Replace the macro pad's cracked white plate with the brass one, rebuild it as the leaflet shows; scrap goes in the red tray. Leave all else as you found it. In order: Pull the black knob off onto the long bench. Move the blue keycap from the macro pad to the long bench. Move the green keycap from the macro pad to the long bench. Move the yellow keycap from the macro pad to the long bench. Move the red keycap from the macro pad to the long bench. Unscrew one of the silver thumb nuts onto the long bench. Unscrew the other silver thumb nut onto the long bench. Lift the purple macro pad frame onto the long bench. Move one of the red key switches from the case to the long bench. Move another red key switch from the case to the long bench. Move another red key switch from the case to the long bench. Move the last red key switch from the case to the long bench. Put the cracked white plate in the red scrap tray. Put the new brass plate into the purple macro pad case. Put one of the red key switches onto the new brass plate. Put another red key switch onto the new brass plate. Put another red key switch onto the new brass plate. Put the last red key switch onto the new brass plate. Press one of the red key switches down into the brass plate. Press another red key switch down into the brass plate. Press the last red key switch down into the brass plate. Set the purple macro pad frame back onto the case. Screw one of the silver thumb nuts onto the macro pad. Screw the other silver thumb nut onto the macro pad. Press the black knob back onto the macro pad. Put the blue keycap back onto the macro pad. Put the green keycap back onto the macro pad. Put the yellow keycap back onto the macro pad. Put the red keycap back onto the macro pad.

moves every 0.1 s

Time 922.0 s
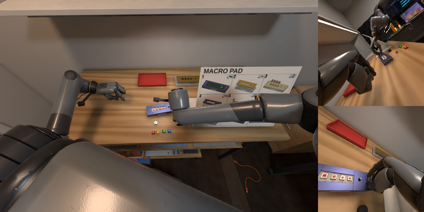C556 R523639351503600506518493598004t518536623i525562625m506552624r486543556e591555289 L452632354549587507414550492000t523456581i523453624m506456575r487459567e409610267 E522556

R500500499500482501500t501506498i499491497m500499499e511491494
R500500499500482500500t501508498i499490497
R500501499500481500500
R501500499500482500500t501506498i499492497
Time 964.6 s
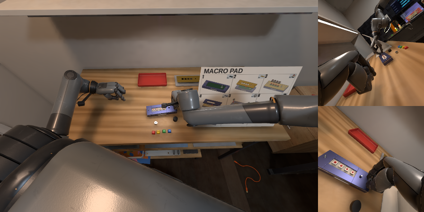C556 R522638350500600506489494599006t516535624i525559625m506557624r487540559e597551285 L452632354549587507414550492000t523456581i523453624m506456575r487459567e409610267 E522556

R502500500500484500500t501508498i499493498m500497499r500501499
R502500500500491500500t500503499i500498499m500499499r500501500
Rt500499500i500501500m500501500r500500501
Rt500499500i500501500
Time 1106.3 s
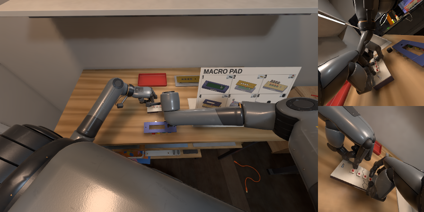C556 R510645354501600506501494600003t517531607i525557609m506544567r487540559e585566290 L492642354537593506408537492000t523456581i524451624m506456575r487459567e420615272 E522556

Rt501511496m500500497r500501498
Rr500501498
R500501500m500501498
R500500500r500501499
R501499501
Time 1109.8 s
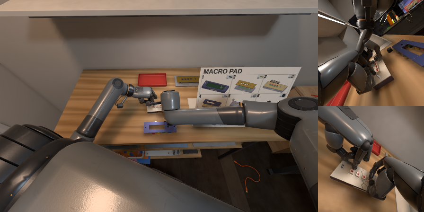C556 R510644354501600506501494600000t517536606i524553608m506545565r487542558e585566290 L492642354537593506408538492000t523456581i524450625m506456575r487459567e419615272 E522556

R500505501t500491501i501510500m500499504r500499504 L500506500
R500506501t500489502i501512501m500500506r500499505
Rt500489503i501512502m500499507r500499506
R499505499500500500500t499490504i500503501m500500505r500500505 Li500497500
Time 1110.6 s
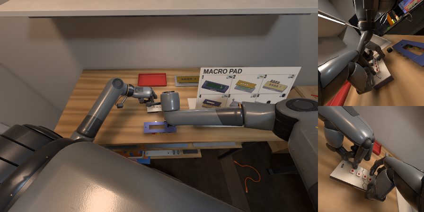C556 R510645354501600507502493600012t517525608i525564609m506544575r487541566e585567290 L492642354537593506408538492000t523456581i524450625m506456575r487459567e419615272 E522556

Rt500504500i500497500
Rt500504500i500495500
hold
Rt500503500i500495500
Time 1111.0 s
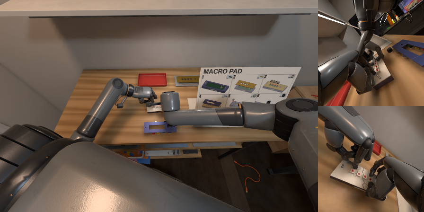C556 R510645354501600507502493600006t517529607i525560609m506544575r487540566e585567290 L492642354537593506408538492000t523456581i524450625m506456575r487459567e419615272 E522556

Rt500503500i500495500
hold
Rt500498500i500500501
Rt500501500i500498499m500500499
Rt501503499i500496498m500500497r500500497
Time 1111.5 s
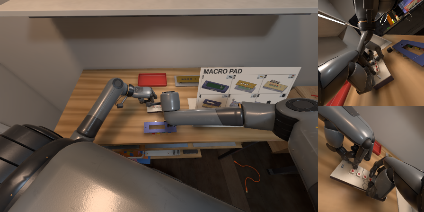C556 R510645354501600507502493600004t517530607i525556609m506544574r487540566e585567290 L492642354537593506408538492000t523456581i524450625m506456575r487459567e419615272 E522556

hold
R500502500501500500500t501505499i500495498m500500497r500500497
R500502499503500500500m500500497r500500497 Li500498500
Rm500500497r500500497
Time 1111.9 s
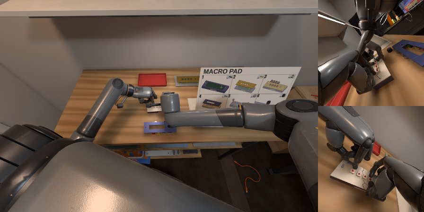C556 R510645354501600510502490600003t517531607i525557609m506544570r487541562e585567289 L492642354537593506408538492000t523456581i524450625m506456575r487459567e419615272 E522556

hold
R500503500m500500497r500500497
hold
Rt500506498i499493496m500500497r500501497
Rt501510496i499489493m500500497r500501499
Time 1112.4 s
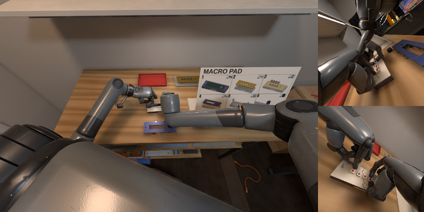C556 R510645354501600510502490600003t517531607i525557609m506544567r487541559e585567289 L492642354537593506408538492000t523456581i524450625m506456575r487459567e419615272 E522556

Rt502514494i499485491r500501499
Rm500501498r500501499
Rt502515494
R500501500i499485490r500501499
R500500500
R500498501
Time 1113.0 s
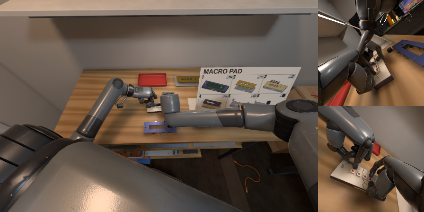C556 R510645354501600509502491600003t517531608i525557610m506545564r486543557e585567289 L492642354537593506408538492000t523456581i524450625m506456575r487459567e419615272 E522556

R500496501
R500495501
R500494501
hold
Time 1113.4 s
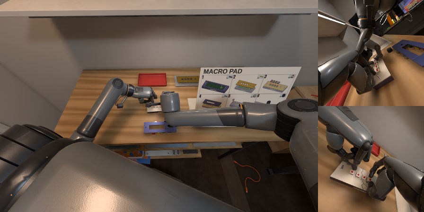C556 R510643354501600509502491600003t517531608i525557610m506545564r486543557e586566289 L492642354537593506408538492000t523456581i524450625m506456575r487459567e419615272 E522556

hold
R500500501
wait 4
R501501501
hold
hold
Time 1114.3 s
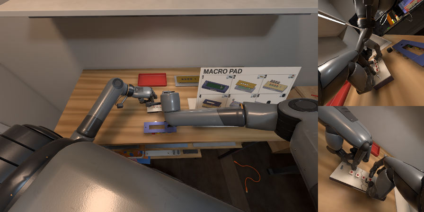C556 R510643354501600509502490600003t517531608i525557610m506545564r486543557e586566289 L492642354537593506408538492000t523456581i524450625m506456575r487459567e419615272 E522556

hold
Rt502512494i499487492m500500499 L499500500
R500500501t502510495i499489493 L497494500
R500496501t502509495i499490494 L488491500
R499492502t502508496i499491495 L477491499i500499500
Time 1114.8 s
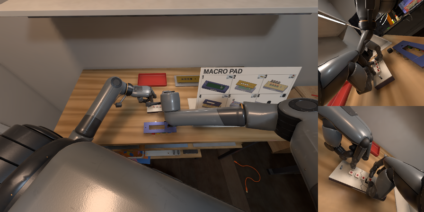C556 R510643354501600509502491600003t517531608i525556610m506545563r486543557e586566289 L491640353537593506408537492000t523456581i524451624m506456575r487459567e418615271 E522556

R499492508 L471493499i500501500
R499495516t501507496i499492495 L470495500
R500498521e491496505 L474497501i500501500
R500499523t501507497i499493496e490496505 L480499500
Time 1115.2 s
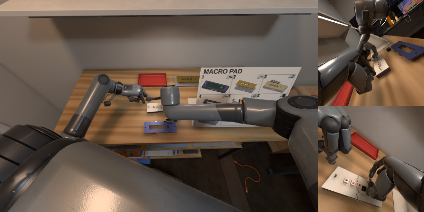C556 R510640360501600509502491600003t517531608i525556610m506545563r486543557e584565290 L478637353537593506408537492000t523456581i524452624m506456575r487459567e413612269 E522556

R501499522e490498505 L485499500e498500497
R501499522t502507497e490500504 L490499499
R501503520e490502504 L495499499
R502507519e489504503
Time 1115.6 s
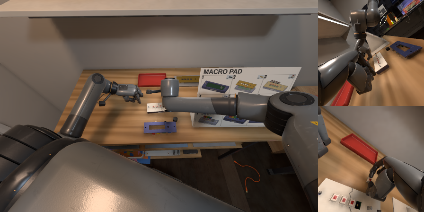C556 R510640369501600509502491600003t517531608i525556610m506545563r486543557e579564292 L473637353537593506408537492000t523456581i524452624m506456575r487459567e413612268 E522556

R502510518e489506502
R502509517t501506497e489505502
R501511511 L500500500
R500511506
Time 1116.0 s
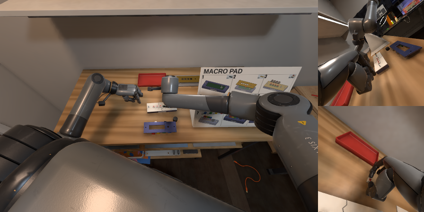C556 R510644376501600509502491600003t517530608i525556610m506545563r486543557e574566293 L473636353537593506407537492000t523456581i524452624m506456575r487459567e413612268 E522556

R500511502
R500508500
hold
R500501500
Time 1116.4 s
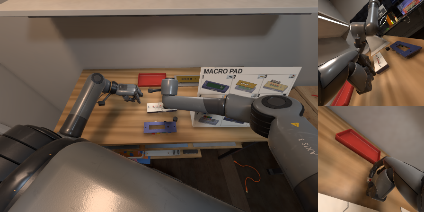C556 R510648377501600509502491600004t517530608i525556610m506545563r486543557e573568293 L473636353537593506407537492000t523456581i524452624m506456575r487459567e412612268 E522556

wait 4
R501500499
hold
hold
hold
R500501500
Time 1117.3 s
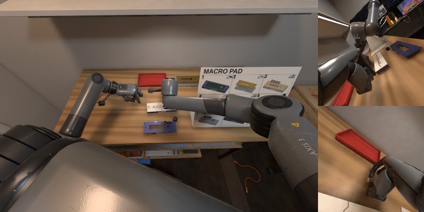C556 R511648376501600509502491600004t517530608i525556610m506545563r486543557e573569293 L473636353537593506407537492000t523456581i524452624m506456575r487459567e412612268 E522556

hold
R500501500
hold
hold
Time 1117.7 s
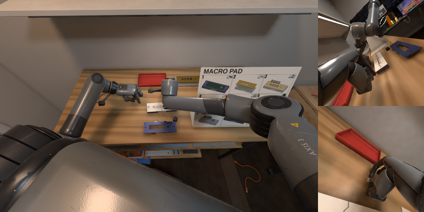C556 R511648377501600509502491600004t517530608i525556610m506545563r486543557e573569293 L473636353537593506407537492000t523456581i524452624m506456575r487459567e412612268 E522556

R500500500
Rt502505498i500495497
Rt501502499i500498499
Rt500499500i500501500
Rt500498500i500502500
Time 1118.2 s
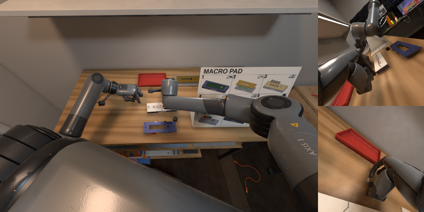C556 R510648377501600509502491600004t517530608i525556610m506545563r486543557e573569293 L473636353537593506407537492000t523456581i524452624m506456575r487459567e412612268 E522556

Rt500497500i500503500
R500500500t500496500i501507500m500499503r500499502
Rt500499500m500500506r500499505
Rt500502500m500501507r500499505
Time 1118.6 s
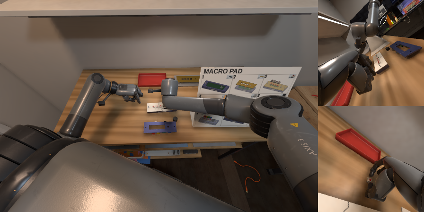C556 R510648377501600509502491600010t517527608i525562609m506544566r487542559e573569293 L473636353537593506407537492000t523456581i524452624m506456575r487459567e412612268 E522556

Rm500500506r500499505
Rm500500505r500499505
Rm500499504r500499504
Rm500499503r500499503
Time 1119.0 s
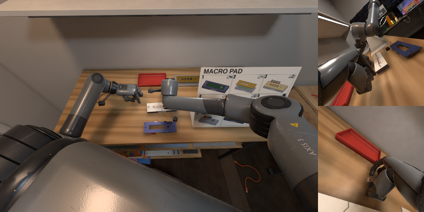C556 R510648377501600509502491600008t517529608i525563609m506544573r487541565e573569293 L473636353537593506407537492000t523456581i524452624m506456575r487459567e412612268 E522556

hold
R500499500t500499500m500500501r500500501
R500495499
R500489497
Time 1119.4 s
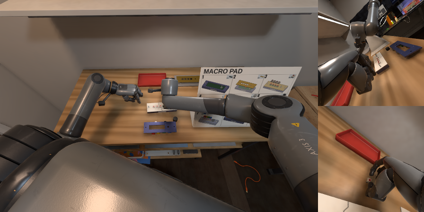C556 R510648377501600509502491600008t517529608i525563609m506544575r487540567e573568293 L473636353537593506407537492000t523456581i524452624m506456575r487459567e413612268 E522556

R498484493
R496481488
R494484484e508489500
R493488481e506491500
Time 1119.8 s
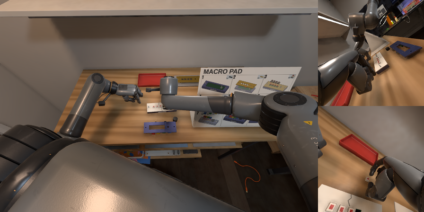C556 R509641372501600510502490600009t517529608i525563609m506544575r487540567e577565293 L473637353537593506407537492000t523456581i524452624m506456575r487459567e413612268 E522556

R493493479e506495499
R494496477499501500500e507499499
R495499476e507500498
R496501476
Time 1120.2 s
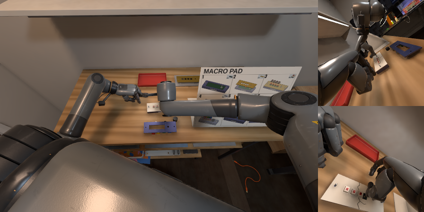C556 R506639361501600509502491600009t517529608i525563609m506544575r487540567e580564292 L473637353537593506407537492000t523456581i524452624m506456575r487459567e413612268 E522556

R496503476
R496506477
R497510485
R499513494
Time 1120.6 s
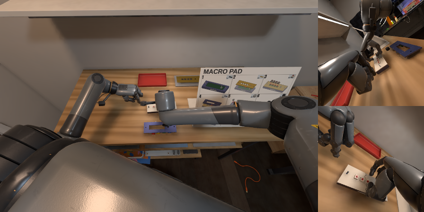C556 R505642353501600509502491600009t517529608i525563609m506544575r487540567e582566291 L473637353537593506407537492000t523456581i524452624m506456575r487459567e413612268 E522556

R500513499
R500509499
hold
R500501500
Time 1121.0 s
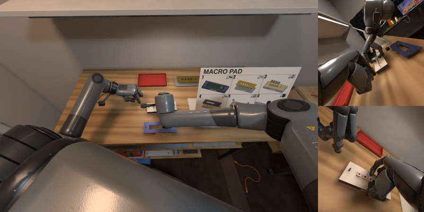C556 R505645353501600509502491600008t517529608i525563609m506544575r487540567e581568290 L473637353537593506407537492000t523456581i524452624m506456575r487459567e413612268 E522556

Ri500501499
hold
Rt500501500i500500499
R500500500i500499500
R500499500t500502500i500498500
Rt500504500i499496500
R500499500i499496500
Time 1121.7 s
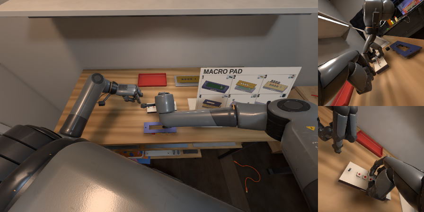C556 R505645353501600509502491600005t517531607i525561609m506544575r487540567e581568290 L473637353537593506407537492000t523456581i524452624m506456575r487459567e413612268 E522556

Ri499496500
Rt500497500i499496500
R500500500t500497500i499495500
hold
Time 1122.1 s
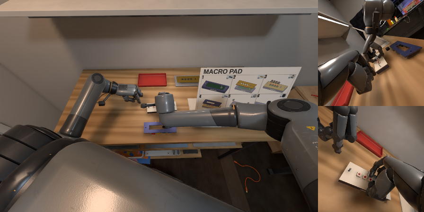C556 R505645353501600509502491600004t517530608i525557609m506544575r487540567e581568290 L473637353537593506407537492000t523456581i524452624m506456575r487459567e413612268 E522556

Ri499495500
Rt501502499i500499499
Rt501505499i500497498m500500497r500500497
hold
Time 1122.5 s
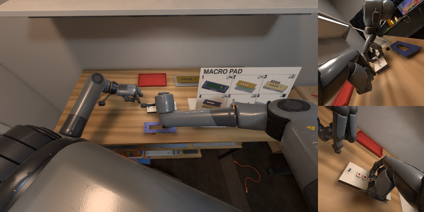C556 R505645353501600509502491600003t517530607i525556609m506544573r487540565e581568290 L473637353537593506407537492000t523456581i524452624m506456575r487459567e413612268 E522556

Ri500496498m500500497r500500497
Rm500500497r500500497
Rm500500497r500500497
Rm500500497r500500497
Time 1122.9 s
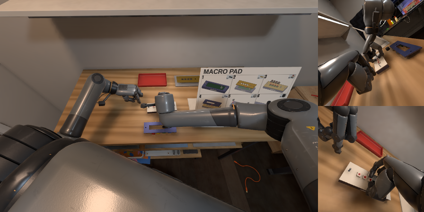C556 R505645353501600509502491600003t517530608i525556609m506544570r487540562e581568290 L473637353537593506407537492000t523456581i524452624m506456575r487459567e413612268 E522556

hold
Rm500500497r500501498
hold
R500500500
R500499500m500500498r500501498e500496502
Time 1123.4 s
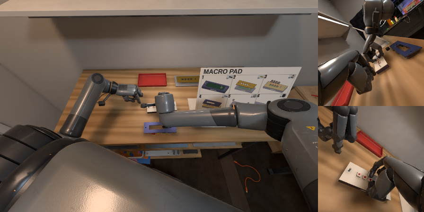C556 R505645353501600509502491600003t517530608i525556609m506544566r487541559e581568290 L473637353537593506407537492000t523456581i524452624m506456575r487459567e413612268 E522556

R500498500
R500497500
R500496500
R501496500
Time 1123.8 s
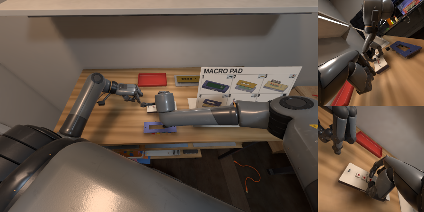C556 R505643353501600509502491600003t517530608i525556609m506544565r487542558e581566291 L473636353537593506407537492000t523456581i524452624m506456575r487459567e412612268 E522556

R501497500
R500498500
hold
hold
hold
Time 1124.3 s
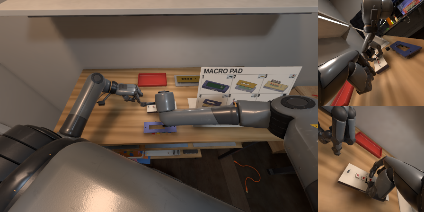C556 R505642353501600509502491600003t517530608i525556609m506544565r487542558e582566291 L473636353537593506407537492000t523456581i524452624m506456575r487459567e412612268 E522556

R500496500t501505498
R500492502
R500492510
R500495517
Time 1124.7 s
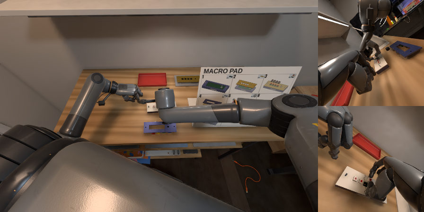C556 R505640356501600509502491600003t517531608i525556609m506544565r487542558e582565291 L473636353537593506407537492000t523456581i524452624m506456575r487459567e412612268 E522556

R500497521
R500498523
R499499522e489496505
R499500521
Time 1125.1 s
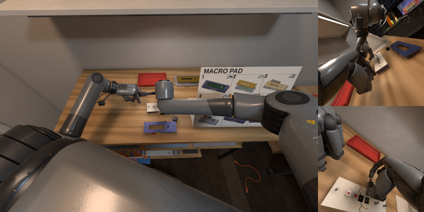C556 R504639365501600509502491600003t517531608i525556609m506544565r487542558e577564293 L473636353537593506407537492000t523456581i524452624m506456575r487459567e412612268 E522556

R500503520
R501506519
R500509518
R500510518
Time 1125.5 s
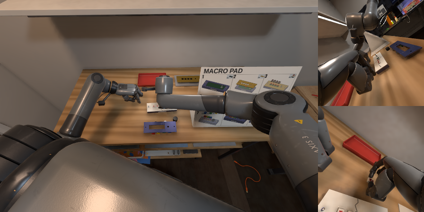C556 R504642374501600508502492600003t517531608i525556609m506544565r487542558e572565294 L473636353537593506407537492000t523456581i524452624m506456575r487459567e412612268 E522556

R500511513
R499512507
R500510502
R500507500
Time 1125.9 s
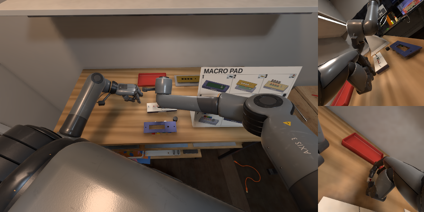C556 R504646376501600508502492600003t517531608i525556609m506544565r487542558e568569294 L473636353537593506407537492000t523456581i524452624m506456575r487459567e412612268 E522556

hold
R500501500
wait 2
R500501500
R500502500
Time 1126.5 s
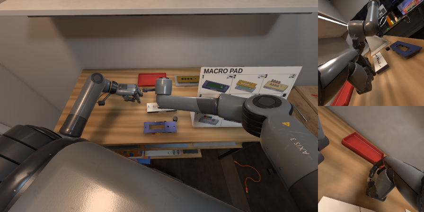C556 R504647376501600509502491600003t517531608i525556609m506544565r487542558e568569294 L473636353537593506407537492000t523456581i524452624m506456575r487459567e412612268 E522556

R500502499
hold
Rm500501499
hold
Rt501504498i500497498
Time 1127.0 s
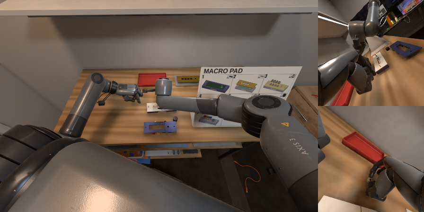C556 R504648376501600509502491600004t517531608i525556609m506545564r487542558e568570294 L473636353537593506407537492000t523456581i524452624m506456575r487459567e412612268 E522556

Rt500501499i500499499m500499501
Rt500499500i500501500m500499501
Rt500498500i500501500
Rt500497500i500502500
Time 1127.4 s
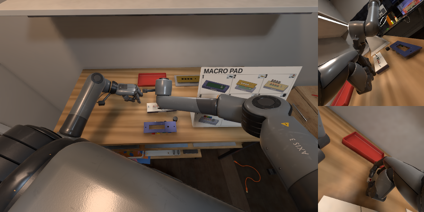C556 R504648376501600509502491600005t517530608i525557609m506544565r487542558e568570294 L473636353537593506407537492000t523456581i524452624m506456575r487459567e412612268 E522556

Rt500496500i501507500m500500503r500499503
Rt500499500m500500506r500499505
Rt500501500m500500506r500499505
Rm500500506r500499505
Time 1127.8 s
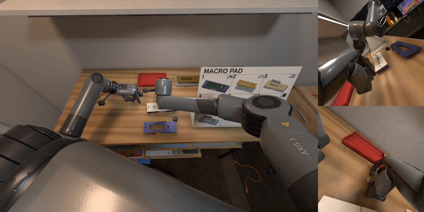C556 R504648376501600509502491600009t517528608i525563609m506544571r487541562e568570294 L473636353537593506407537492000t523456581i524452624m506456575r487459567e412612268 E522556

Rm500500504r500499504
Rm500500503r500500503
Rm500500502r500500502
hold
R501499500
